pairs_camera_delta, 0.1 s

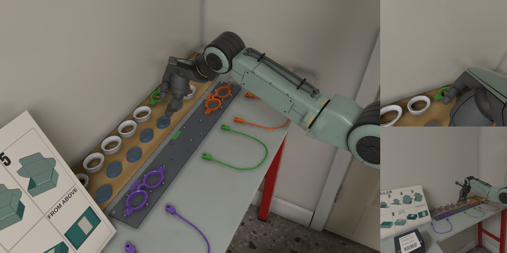R -62 -64 1004, -38 75 53, -24 -64 73, 34, tips 19 20 148, 19 93 150, 8 52 89, -13 48 80. Base. Camera 1428, 0 -75 -66

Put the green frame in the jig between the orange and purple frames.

position x=+6 y=-30 z=+33 rotation rx=+0.3 ry=+0.8 rz=+0.6 grip=+1 thumb thumb_x=+0 thumb_y=+0 thumb_z=+0 index index_x=+0 index_y=+0 index_z=+0 middle middle_x=+0 middle_y=+0 middle_z=+0 ring ring_x=+0 ring_y=+0 ring_z=+0 | base forward=+0 left=+0 turn_left=+0.0
